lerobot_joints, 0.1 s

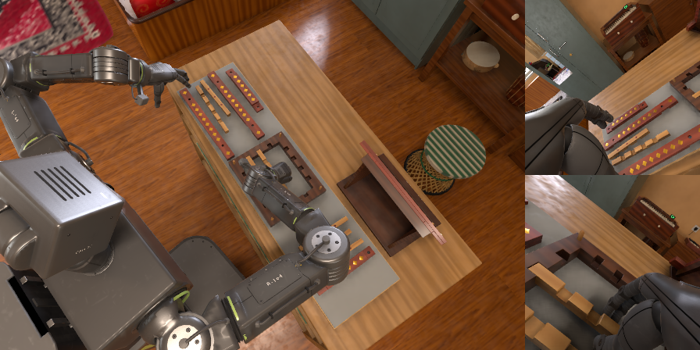R joints 84 16 -117 100 37 -66 117, 505 8 34, 0 14 -99, 99 -14 -2, 22, tips 13 22 105, 19 56 106, 5 56 105, -8 34 56, -18 33 50. L joints -3 87 24 141 76 -82 51, 388 301 292, 0 0 -100, -100 0 0, 81, tips 13 11 103, 20 -89 104, 5 -90 105, -8 -33 56, -17 -32 51. Torso joints 733. Base. Camera 215 -252 1041, 24 27 -93, 74 -68 -1
{"right_j1.pos": 84.0, "right_j2.pos": 16.3, "right_j3.pos": -117.3, "right_j4.pos": 100.3, "right_j5.pos": 37.2, "right_j6.pos": -66.0, "right_j7.pos": 117.1, "right_grip.pos": 27, "right_thumb_x.pos": 12.8, "right_thumb_y.pos": 21.7, "right_thumb_z.pos": 105.0, "right_index_x.pos": 19.5, "right_index_y.pos": 56.4, "right_index_z.pos": 105.7, "right_middle_x.pos": 5.1, "right_middle_y.pos": 56.1, "right_middle_z.pos": 105.1, "right_ring_x.pos": -8.2, "right_ring_y.pos": 33.8, "right_ring_z.pos": 55.6, "right_little_x.pos": -18.2, "right_little_y.pos": 32.8, "right_little_z.pos": 50.1, "left_j1.pos": -3.0, "left_j2.pos": 87.1, "left_j3.pos": 23.8, "left_j4.pos": 141.4, "left_j5.pos": 75.8, "left_j6.pos": -81.7, "left_j7.pos": 50.9, "left_grip.pos": 100, "left_thumb_x.pos": 12.7, "left_thumb_y.pos": 10.6, "left_thumb_z.pos": 103.2, "left_index_x.pos": 19.8, "left_index_y.pos": -88.9, "left_index_z.pos": 104.3, "left_middle_x.pos": 5.3, "left_middle_y.pos": -89.6, "left_middle_z.pos": 105.2, "left_ring_x.pos": -7.9, "left_ring_y.pos": -33.2, "left_ring_z.pos": 55.7, "left_little_x.pos": -17.4, "left_little_y.pos": -32.5, "left_little_z.pos": 50.5, "t1.pos": 732.5, "forward.pos": 0.0, "left.pos": 0.0, "turn_left.pos": 0.0}

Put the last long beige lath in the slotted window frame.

{"right_j1.pos": 85.8, "right_j2.pos": 16.2, "right_j3.pos": -117.0, "right_j4.pos": 101.9, "right_j5.pos": 38.8, "right_j6.pos": -68.0, "right_j7.pos": 116.6, "right_grip.pos": 27, "right_thumb_x.pos": 13.0, "right_thumb_y.pos": 21.8, "right_thumb_z.pos": 105.0, "right_index_x.pos": 19.4, "right_index_y.pos": 56.3, "right_index_z.pos": 105.8, "right_middle_x.pos": 4.7, "right_middle_y.pos": 56.5, "right_middle_z.pos": 105.3, "right_ring_x.pos": -8.2, "right_ring_y.pos": 33.9, "right_ring_z.pos": 55.9, "right_little_x.pos": -17.9, "right_little_y.pos": 32.6, "right_little_z.pos": 50.7, "left_j1.pos": -3.0, "left_j2.pos": 87.1, "left_j3.pos": 23.8, "left_j4.pos": 141.4, "left_j5.pos": 75.8, "left_j6.pos": -81.7, "left_j7.pos": 50.9, "left_grip.pos": 100, "left_thumb_x.pos": 12.6, "left_thumb_y.pos": 10.4, "left_thumb_z.pos": 103.3, "left_index_x.pos": 19.9, "left_index_y.pos": -89.0, "left_index_z.pos": 104.3, "left_middle_x.pos": 5.3, "left_middle_y.pos": -89.6, "left_middle_z.pos": 105.2, "left_ring_x.pos": -7.9, "left_ring_y.pos": -33.3, "left_ring_z.pos": 56.2, "left_little_x.pos": -17.2, "left_little_y.pos": -32.5, "left_little_z.pos": 50.5, "t1.pos": 732.5, "forward.pos": 0.0, "left.pos": 0.0, "turn_left.pos": 0.0}
